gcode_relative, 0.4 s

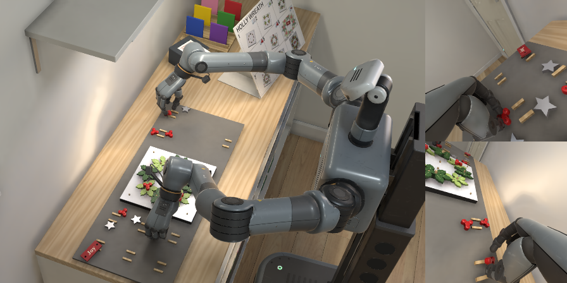R 674 -264 47, 0 0 -100, 68 73 0, 10, tips 16 27 123, 25 65 125, 6 44 75, -13 40 67. L 552 241 26, 0 0 -100, -12 -99 0, 0, tips 16 -35 123, 24 -56 124, 6 -45 63, -14 -43 56. Base. Camera 241 1154 1486, 12 -67 -73, -96 -26 7

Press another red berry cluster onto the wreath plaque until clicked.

T1 G91 G1 X-0.2 Y0.1 Z-10.5 A0.0 B0.0 C0.0 S10.6
T2 M100 (thumb) 0.9 1.6 0.8
T2 M100 (index) 0.0 -1.7 0.8
